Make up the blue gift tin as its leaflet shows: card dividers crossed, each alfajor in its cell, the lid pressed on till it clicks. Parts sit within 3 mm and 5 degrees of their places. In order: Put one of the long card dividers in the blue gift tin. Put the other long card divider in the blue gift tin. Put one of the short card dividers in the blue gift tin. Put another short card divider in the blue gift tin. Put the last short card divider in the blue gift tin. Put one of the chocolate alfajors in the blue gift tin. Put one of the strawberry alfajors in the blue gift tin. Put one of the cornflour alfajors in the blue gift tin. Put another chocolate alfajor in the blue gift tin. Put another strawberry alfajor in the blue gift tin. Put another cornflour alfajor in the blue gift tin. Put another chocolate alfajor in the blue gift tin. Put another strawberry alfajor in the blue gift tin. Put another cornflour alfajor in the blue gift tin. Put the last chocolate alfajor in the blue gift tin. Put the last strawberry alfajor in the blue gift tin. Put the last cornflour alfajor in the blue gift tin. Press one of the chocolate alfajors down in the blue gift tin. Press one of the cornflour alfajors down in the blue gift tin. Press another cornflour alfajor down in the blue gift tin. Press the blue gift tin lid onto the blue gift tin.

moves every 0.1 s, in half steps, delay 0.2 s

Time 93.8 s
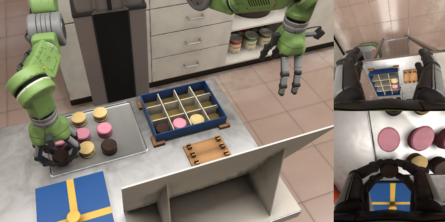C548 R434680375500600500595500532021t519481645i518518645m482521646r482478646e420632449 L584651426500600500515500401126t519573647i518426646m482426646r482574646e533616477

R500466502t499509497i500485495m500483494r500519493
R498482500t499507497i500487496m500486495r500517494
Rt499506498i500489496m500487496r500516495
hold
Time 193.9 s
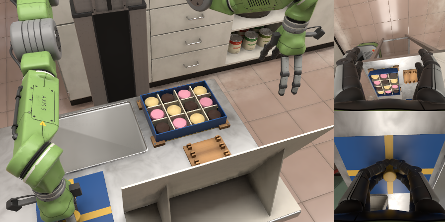C548 R447682331500600500470500595000t519495647i518508647m482520646r482481646e430611407 L584651426500600500515500401126t519573647i518426646m482426646r482574646e533616477

hold
Rr500532483
R498494502
R498484502
R499472504
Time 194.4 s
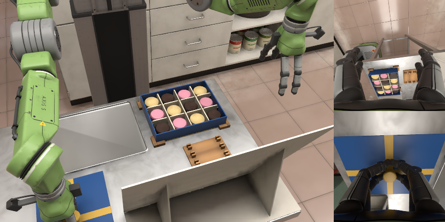C548 R447682331500600500470500595000t519497646i518507646m482517645r482484645e430611407 L584651426500600500515500401126t519573647i518426646m482426646r482574646e533616477

R499454504
R500440502
R498444502
R499464504
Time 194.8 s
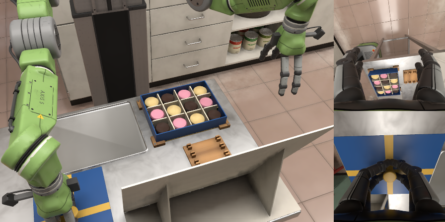C548 R447675331500600499470501595000t519497646i518507646m482517645r482484645e430610408 L584651426500600500515500401126t519573647i518426646m482426646r482574646e533616477

R497480503
R500492502
hold
hold
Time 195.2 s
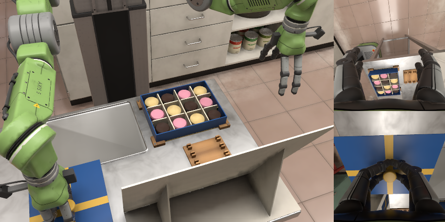C548 R447669331500600499470501595000t519497646i518507646m482517645r482484645e430608408 L584651426500600500515500401126t519573647i518426646m482426646r482574646e533616477

hold
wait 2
R499496504
hold
hold
